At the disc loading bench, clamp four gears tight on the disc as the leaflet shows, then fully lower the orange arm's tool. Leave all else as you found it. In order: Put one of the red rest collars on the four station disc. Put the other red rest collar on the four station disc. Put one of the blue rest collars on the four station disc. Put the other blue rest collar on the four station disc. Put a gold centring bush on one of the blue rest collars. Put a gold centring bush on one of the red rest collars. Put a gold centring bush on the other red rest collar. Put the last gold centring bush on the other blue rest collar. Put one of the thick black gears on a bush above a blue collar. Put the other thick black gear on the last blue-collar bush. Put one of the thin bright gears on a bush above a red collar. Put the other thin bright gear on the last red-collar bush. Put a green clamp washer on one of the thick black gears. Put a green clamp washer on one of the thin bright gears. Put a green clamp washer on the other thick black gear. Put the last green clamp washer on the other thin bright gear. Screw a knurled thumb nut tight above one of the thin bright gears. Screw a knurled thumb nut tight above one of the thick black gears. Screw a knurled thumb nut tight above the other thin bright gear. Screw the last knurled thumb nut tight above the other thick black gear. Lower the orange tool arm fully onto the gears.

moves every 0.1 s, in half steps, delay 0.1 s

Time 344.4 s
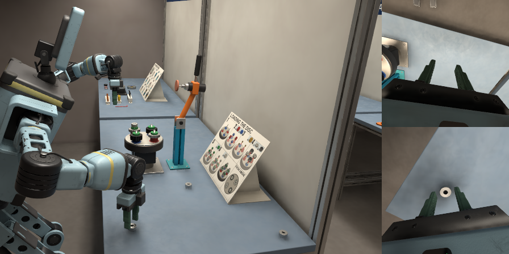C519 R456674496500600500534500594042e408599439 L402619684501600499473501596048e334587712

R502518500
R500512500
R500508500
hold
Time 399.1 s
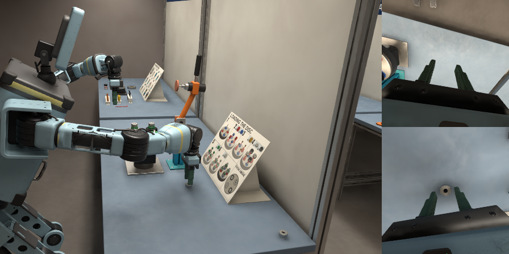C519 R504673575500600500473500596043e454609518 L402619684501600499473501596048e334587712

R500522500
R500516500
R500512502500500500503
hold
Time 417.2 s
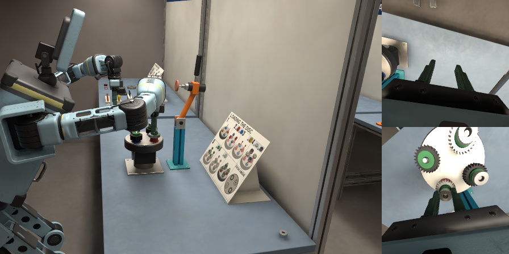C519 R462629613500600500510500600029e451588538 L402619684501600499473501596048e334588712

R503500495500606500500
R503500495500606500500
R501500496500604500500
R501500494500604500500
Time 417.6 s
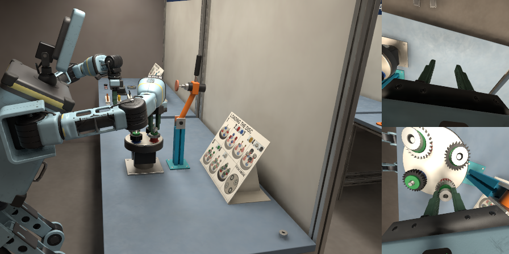C519 R462629613500600500577500564029e451587538 L402619685501600499473501596048e334588712

R501500494500604500500
R501500494498606500500
R500500492498604500500
R500500492498604500500e499488496
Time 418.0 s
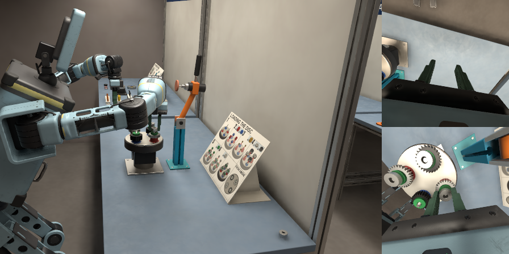C519 R463629613500600501600500492029e451587538 L402619684501600499473501596048e334588712

R498500492498604500500
R498500492498604500500
R497500495499604502500
R497500495499604502500
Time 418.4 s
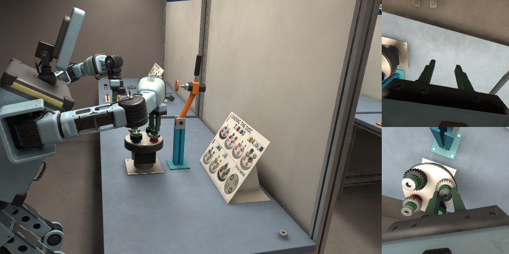C519 R463629613501600501565500424029e451585537 L402619684501600499473501596048e334588712

R497500495499604502500
R497498497499604502500
R495498497500602502500
R495498497500604502500
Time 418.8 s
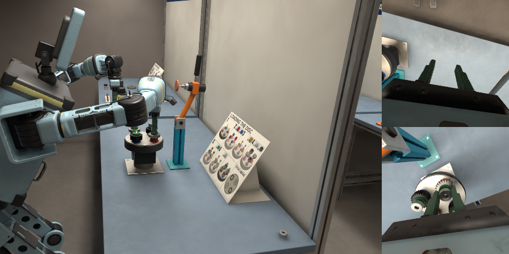C519 R463629613501600500493500400029e450584537 L402619684501600499473501596048e334588712

R495498497500604502500e498486499
R496498499500598502500
R498498499500592502500
R498498499500578500500
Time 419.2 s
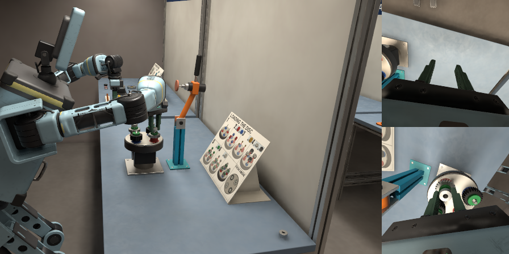C519 R463629613500600500426500433029e450582537 L402619684501600499473501596048e334587712

R498498499500560500500
R498498499500536500500
R498498499500514500500
hold
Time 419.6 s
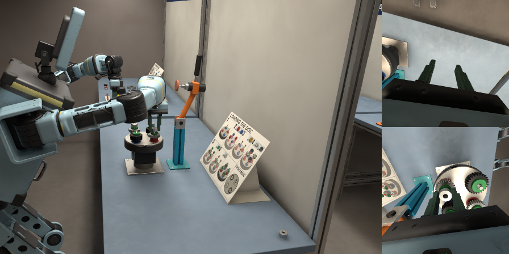C519 R463629613500600500404500472029e450581537 L402619684501600499473501596048e334587712

hold
R498498500500500500514
R498498500500500500509
hold
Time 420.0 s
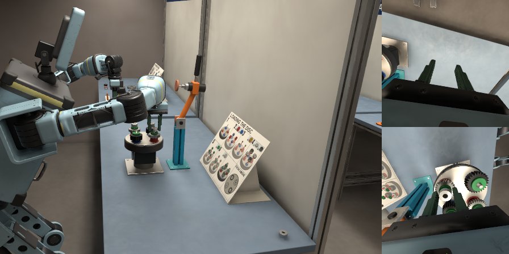C519 R462629613500600500404500474041e450581537 L402619684501600499473501596048e334587712

hold
R502500500500494500500
R500500500500478500500
R500500500500458500500
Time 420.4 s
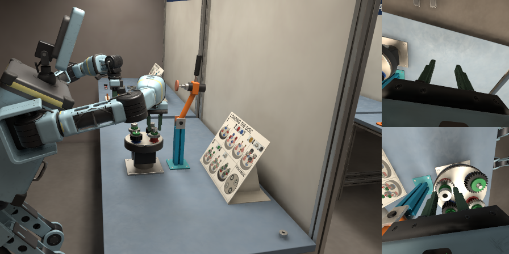C519 R462628613500600500405500470038e450580537 L402619684501600499473501596048e334587712

R500500500500434500500
R502500500500414500500
R500500500500402500500
R500502500500396500500
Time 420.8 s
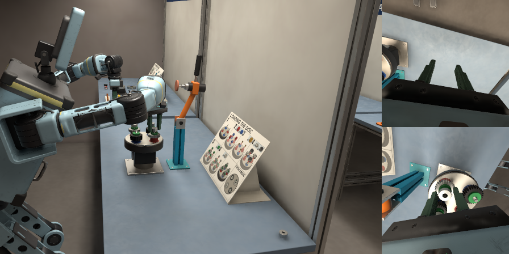C519 R463628613500600500433500426038e450582537 L402619684501600499473501596048e334587712

R500502500500390500500
R500500500500390500500
R500498500500390500500
R498500500500390498500
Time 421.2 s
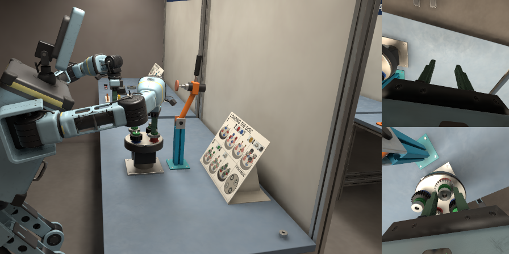C519 R462629613500600500508500400038e450584537 L402619684501600499473501596048e334587712

R500500500500392498500
R500500500500392500500
R500500500500392500500
R500500500500390500500
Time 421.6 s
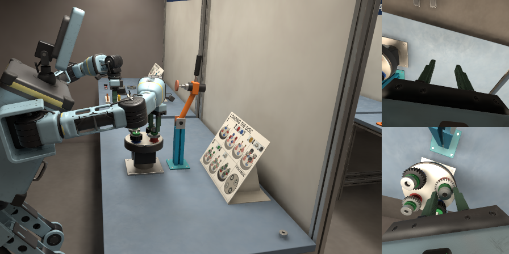C519 R462629613500600500578500437038e451585537 L402619684501600499473501596048e334587712

R500500500500390500500
R500500500500392500500
R500500500500390500500
R500500500500390500500
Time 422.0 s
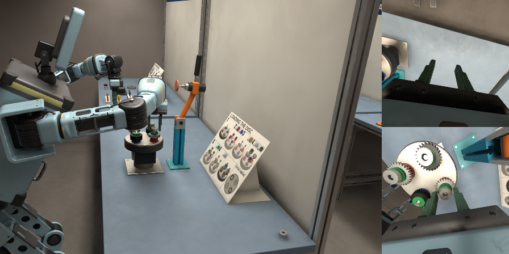C519 R462628613500600500599500514038e451587537 L402619684501600499473501596048e334587712

R500500500500390500500
R500500500500392500500
R500500500500390500500
R500500500500390500500
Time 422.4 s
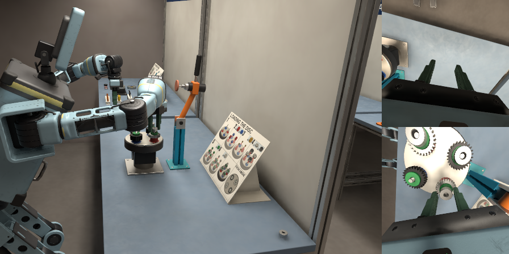C519 R462628613500600500557500582038e451588537 L402619684501600499473501596048e334587712

R500500500500392500500
R500500500500390500500
R500500500500390500500
R500500500500392500500
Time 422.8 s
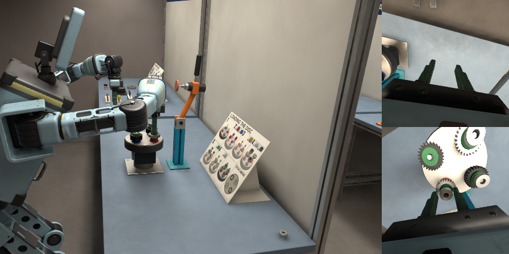C519 R462628613500600500480500598038e451589538 L402619684501600499473501596048e334587712

R500500500500398500500
R502500500500408498500
R500500500500428498500
R500500500500446500500
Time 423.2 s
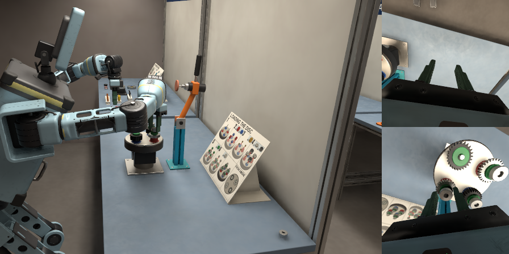C519 R463628613500600500420500560038e451590538 L402619684501600499473501596048e334587712

R500502500500460500500
R500504500500470500500
R500502500500484500500
hold
